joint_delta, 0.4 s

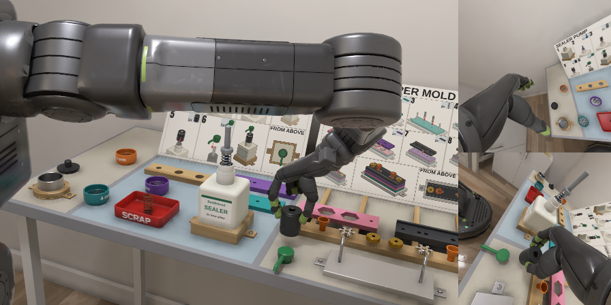R joints 59 96 -85 83 139 -59 -95, 304 -543 72, 0 -1 -100, 50 86 -1, 33, tips 16 22 124, 24 70 125, 6 71 125, -10 42 57, -22 41 51. L joints 103 -8 -50 68 46 -115 56, 497 -81 471, 0 0 -100, -100 0 0, 96, tips 15 12 123, 21 -106 124, 4 -106 125, -13 -107 122, -28 -104 102. Torso joints 316. Camera -523 -413 516, 93 0 -36, 2 -100 5

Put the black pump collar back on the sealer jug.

R527539571535459430576484t501520495i498489498m500489497r500502499l500500500
